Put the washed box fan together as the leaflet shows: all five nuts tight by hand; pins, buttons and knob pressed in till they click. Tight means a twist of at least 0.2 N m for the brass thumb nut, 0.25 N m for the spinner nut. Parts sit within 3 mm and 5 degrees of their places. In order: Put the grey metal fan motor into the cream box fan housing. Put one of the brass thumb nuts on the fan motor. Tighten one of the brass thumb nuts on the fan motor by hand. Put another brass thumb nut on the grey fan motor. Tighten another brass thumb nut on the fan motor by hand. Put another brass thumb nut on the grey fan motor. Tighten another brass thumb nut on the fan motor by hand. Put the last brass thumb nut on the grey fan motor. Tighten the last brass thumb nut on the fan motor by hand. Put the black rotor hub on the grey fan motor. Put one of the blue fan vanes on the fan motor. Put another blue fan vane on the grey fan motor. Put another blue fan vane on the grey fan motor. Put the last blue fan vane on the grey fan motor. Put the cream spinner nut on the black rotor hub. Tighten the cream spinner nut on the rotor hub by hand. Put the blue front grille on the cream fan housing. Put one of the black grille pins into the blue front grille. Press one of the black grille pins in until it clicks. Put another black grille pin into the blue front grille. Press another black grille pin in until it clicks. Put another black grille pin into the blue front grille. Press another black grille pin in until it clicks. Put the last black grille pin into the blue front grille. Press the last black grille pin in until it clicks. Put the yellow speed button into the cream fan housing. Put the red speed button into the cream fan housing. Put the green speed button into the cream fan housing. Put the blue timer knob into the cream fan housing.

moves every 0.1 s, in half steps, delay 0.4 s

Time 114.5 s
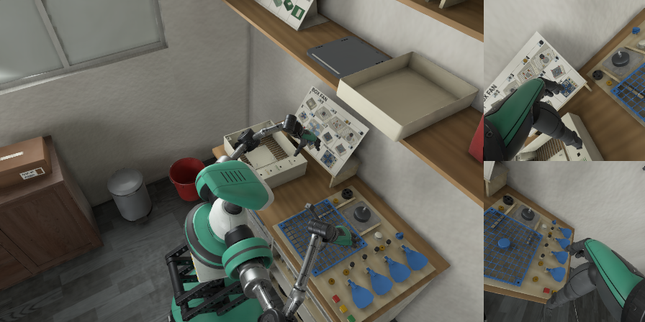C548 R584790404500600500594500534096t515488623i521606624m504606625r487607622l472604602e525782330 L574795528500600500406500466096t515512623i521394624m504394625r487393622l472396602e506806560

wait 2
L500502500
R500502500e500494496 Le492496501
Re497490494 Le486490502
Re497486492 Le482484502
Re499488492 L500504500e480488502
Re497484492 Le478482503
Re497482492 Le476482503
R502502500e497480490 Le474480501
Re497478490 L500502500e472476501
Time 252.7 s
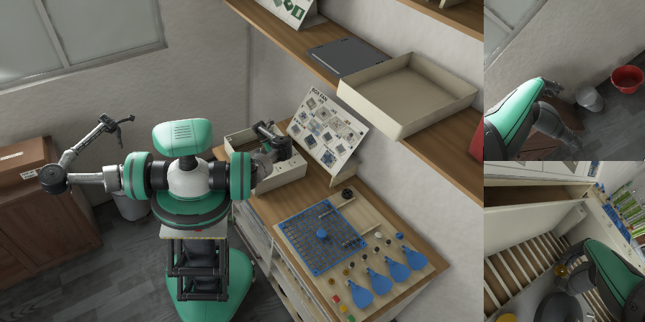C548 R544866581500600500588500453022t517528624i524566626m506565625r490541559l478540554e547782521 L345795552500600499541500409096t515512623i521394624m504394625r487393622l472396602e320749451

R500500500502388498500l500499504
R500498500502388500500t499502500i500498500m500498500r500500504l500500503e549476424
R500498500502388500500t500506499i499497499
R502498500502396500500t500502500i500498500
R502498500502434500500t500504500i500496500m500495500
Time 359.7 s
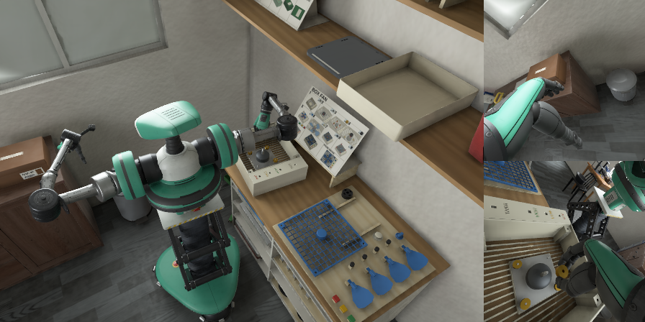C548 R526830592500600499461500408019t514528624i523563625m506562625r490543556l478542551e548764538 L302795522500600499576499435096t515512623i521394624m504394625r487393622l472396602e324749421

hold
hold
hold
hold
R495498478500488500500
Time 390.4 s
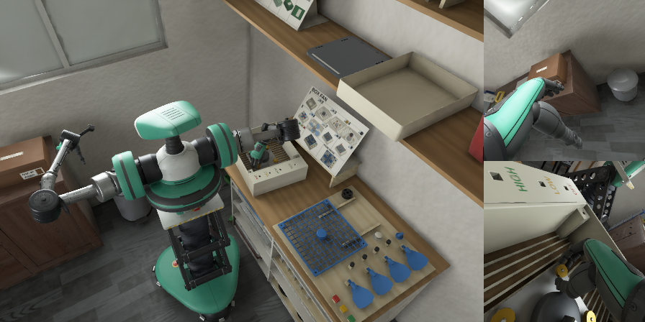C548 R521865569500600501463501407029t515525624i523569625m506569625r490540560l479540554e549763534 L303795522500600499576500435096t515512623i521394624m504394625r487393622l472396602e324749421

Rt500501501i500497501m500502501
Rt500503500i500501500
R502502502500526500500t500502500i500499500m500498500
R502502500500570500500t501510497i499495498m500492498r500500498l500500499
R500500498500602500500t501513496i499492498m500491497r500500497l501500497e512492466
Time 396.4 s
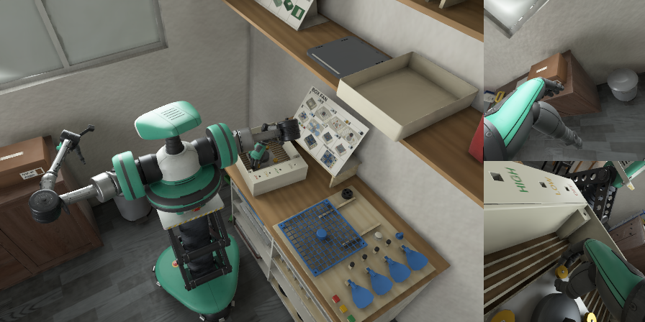C548 R521866568500600501464500407030t514524624i524569625m506569625r490540562l478540555e549763534 L303795522500600499576500435096t515512623i521394624m504394625r487393622l472396602e324750421

Rt500496501i500496501m500497501
R500500500500502500500t500501500i500498500m500499500
R500500500500528500500t501512497i499494498m500495498r500501499l500500499
R500500500500570500500t502524493i498489496m499491496r500500497l501500497
R500500500500600500500t503526491i498487495m499488495e512490466
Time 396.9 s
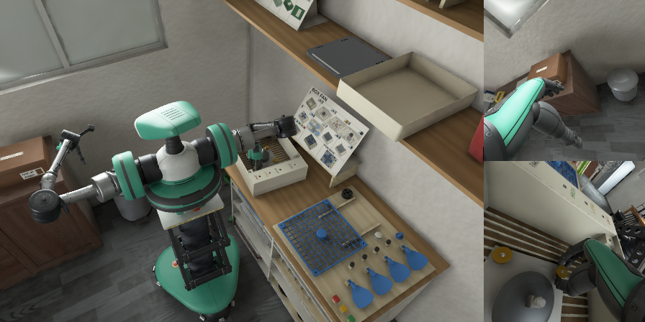C548 R521866568500600500512500401024t515525625i524564626m506565626r490540566l479539560e547765540 L303795522500600499576500435096t515512623i521394624m504394625r487393622l472396602e324750421

R500498498500612502500t502521493i498489496m500491496r500500497l501501497
R500498498500612502500t503524492i498487496m500490496r500500497
R500498498500612502500t504527490i498486495m500489495l500500498
R500498498500612502500t504528489m500488495r499500497l500500498e512482430
R500498498500612502500l500500498
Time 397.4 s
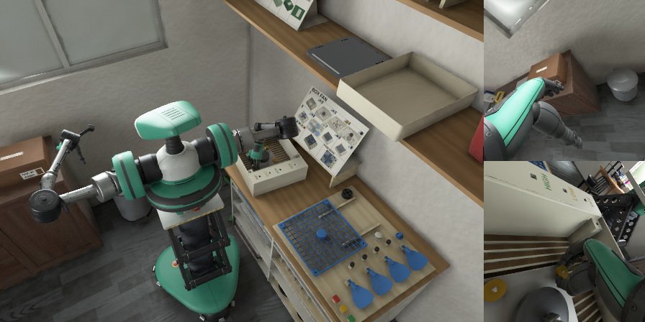C548 R521866568501600500449500414018t515530624i524562625m506563624r491540563l479539556e549763534 L303795522500600499576500435096t515512623i521394624m504394625r487393622l472396602e324749421

R500498498500610500500t504526490r500501497l500501498
R500498496500610500500t505525491i497487495m499489495l500501498
R500498496502586500500t502513497i498493498m499494498r500500499l500500499
Rt500499500i500499500m500499500r500499501l500499501
R500498498502482500500i500501500m501501500
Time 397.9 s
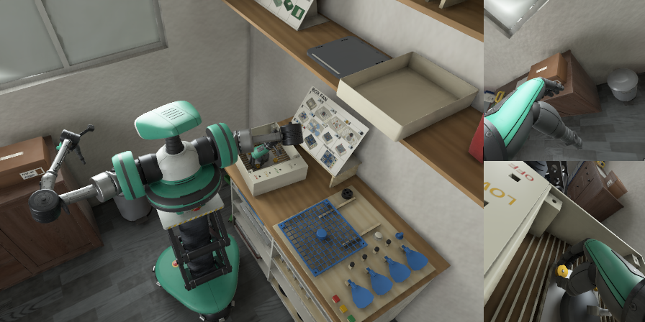C548 R521866568501600499400501510017t514530624i524562625m507563625r490540558l479540553e552757516 L303795522500600499576500435096t515512623i521394624m504394625r487393622l472396602e324749421

R500498500500430500500t501498500i500501500
R500500500500398500500i500502500m501501500
R500500500500388500500t500498500i500503500m500502500
R500500500500386500500t500495500i500506500m500505500r500500503l500500502
R498500500500386500500t500495500l500500503
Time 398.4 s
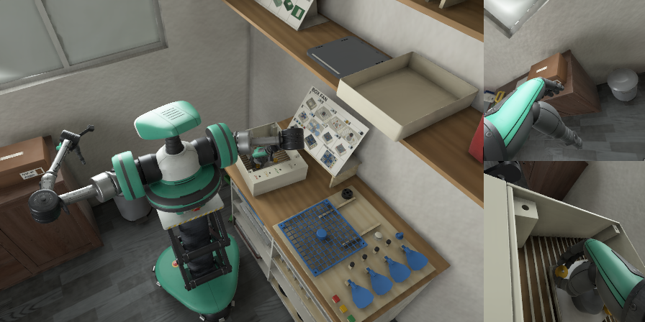C548 R521866568501600500401501515021t514528624i524564626m507566625r490540559l478539553e552757512 L303795522500600499576500435096t515512623i521394624m504394625r487393622l472396602e324749421

R498500502500388498500t501498500m500502500l500500503
R500500502500388498500i499501500r500500502l500500503
R498500500500386498500t501503500i499497500m500499500r500501504l501500503
R498500500500386498500t501509499i499494499m499496499r500501502l501500501
R498500500500412498500t500504500i500494500m500495500r500501502l500500502
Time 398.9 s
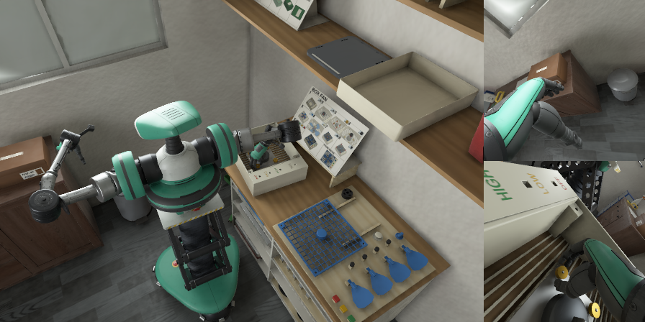C548 R521866568500600501445500417032t515523624i524570626m507570625r490540562l478539557e550762531 L303795522500600499576500435096t515512623i521394624m504394625r487393622l472396602e324749421

R498500500500458498500t500500501i500495500m500495500
Rt499497500i500496500m500496500l500500501
R500500498500500500500t499502500i500498500m500499500
R500500500500526500500t500512497i499495498m500497498r500500499l501500498
R500500500500570500500t501516496i499493498m500495498r500500497
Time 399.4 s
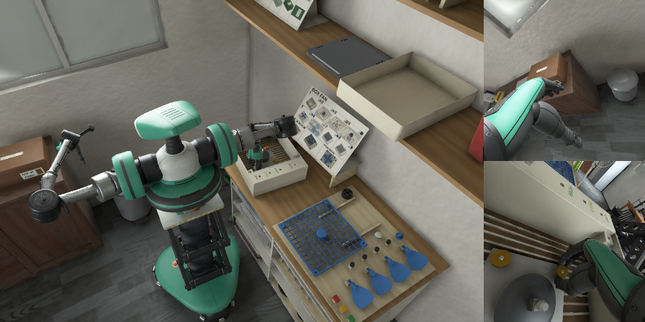C548 R520866568500600500512500401023t516527624i524564626m506565625r490541565l478539560e547765540 L303795522500600499576500435096t515512623i521394624m504394625r487393622l472396602e324749421

R500500500498600500500t501515496i499492498m499494498l501500497e512492466
R500498498498610502500t502517495i499491497m499493497r499500497
R500498498500612502500t503520493i498490496m499492496r499500497l500500497
R500498498500612500500t504523492i498489496m500490496r500500497
R500498498500612500500t504526491i498488496m500489496r500501497l500500498e512478430
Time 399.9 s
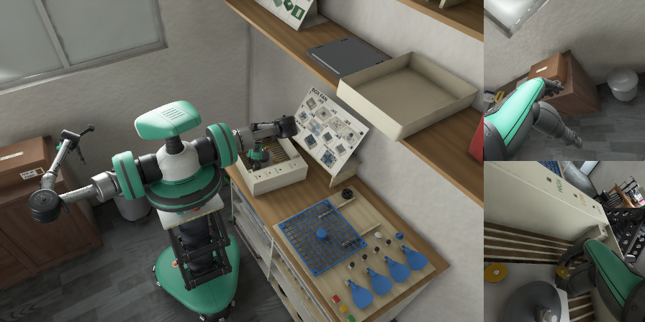C548 R521866568501600500469500405019t514528624i524562625m506563625r491541563l479539558e548764536 L303795522500600499576500435096t515512623i521394624m504394625r487393622l472396602e324749421

R500498498502610502500t505528490i498486495m500488495r500501497l500501498
R500498498502610502500t505528489l500501498
R500498498500612500500t505527490i497487495r500501498l500501498
R500498498500586500500t502514496i498493498m499493498r500500499l500500499
Rt500499500i500499500m500499500r500500501l500499501
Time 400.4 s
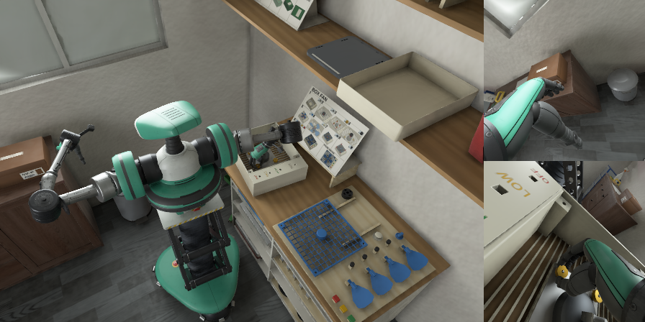C548 R521866568501600500401500489017t514530624i524561625m506563625r490541558l478540553e552759520 L303795522500600499576500435096t515512623i521394624m504394625r487393622l472396602e324749421

Rt500499500i501500500m500501500
Rt500498500i500501500r500500501
Rt500498500i500502500m500502500
Rt500497500i500502500
Rt501497500i500507499m500505499r500500502l501500502
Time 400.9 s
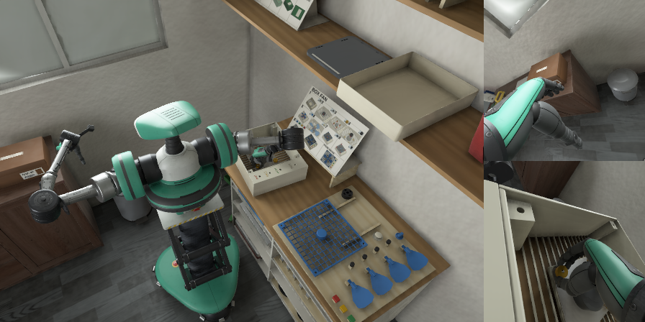C548 R521866568500600499407501537020t514528624i525562626m506565625r490541558l478540553e551755509 L303795522500600499576500435096t515512623i521394624m504394625r487393622l472396602e324749421

Ri499505499m500504499r500498503l501499503
Ri499504500m500502500r500498504
Rl500499502
R500500498500502500500r500500502l500500502
R500500498500478500500r500500502
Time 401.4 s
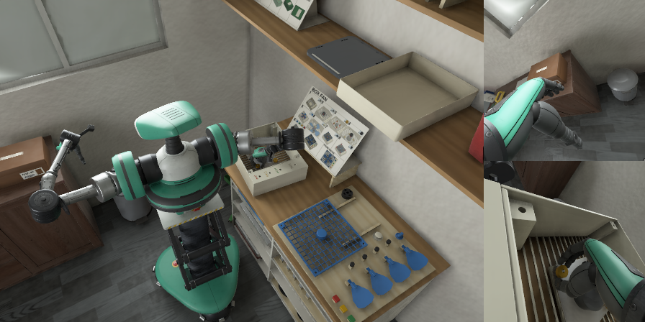C548 R521866568501600500407501536030t515524624i524569625m506570624r490541560l479539555e552755509 L303795522500600499576500435096t515512623i521394624m504394625r487393622l472396602e324749421

R500500498500432500500l501500502
R500500502502400500500r500500502
R502500502500388500500r500501501l500501501
R502500502500386498500r500501501
R500500500500388498500
